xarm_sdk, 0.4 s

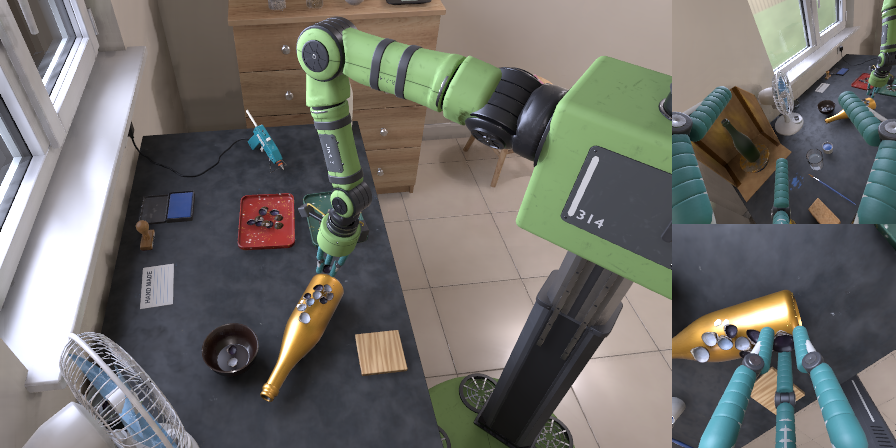R 156 -480 884, 9 -19 -98, -87 -49 2, 22. L 540 95 1376, 4 -99 -13, -98 -7 19, 102. Camera 739 -8 1803, -55 -42 -72, -61 79 0
right.set_servo_cartesian([156.1, -479.8, 884.1, 178.9, -12.3, -60.5])
right.set_gripper_position(183)
left.set_servo_cartesian([540.2, 95.4, 1375.8, 123.3, -76.7, -30.1])
left.set_gripper_position(850)

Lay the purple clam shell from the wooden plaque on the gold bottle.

right.set_servo_cartesian([158.1, -480.7, 860.0, 178.7, -5.6, -60.5])
right.set_gripper_position(103)
left.set_servo_cartesian([540.4, 95.0, 1375.7, 123.3, -76.7, -30.1])
